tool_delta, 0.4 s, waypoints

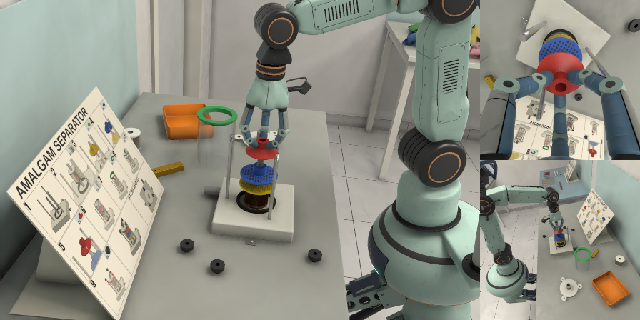R 85 487 919, 0 100 0, -11 0 -99, 21, tips 0 -18 146, 16 9 146, -16 10 146. Base. Camera 685, 4 51 86, 100 -7 0

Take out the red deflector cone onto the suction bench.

R511453442500500500485t500518491i478488487m523486486 B500500500
